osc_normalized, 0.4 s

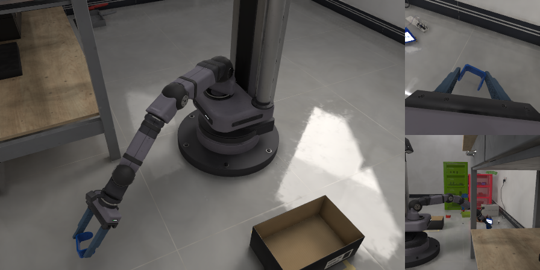R 727 337 102, 65 16 -74, 23 -97 0, 75. Camera 635 1026 1073, -33 -68 -66, -90 44 0

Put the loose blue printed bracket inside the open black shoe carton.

[-0.004, -0.003, 0.019, 0.000, 0.000, 0.000, -0.01]
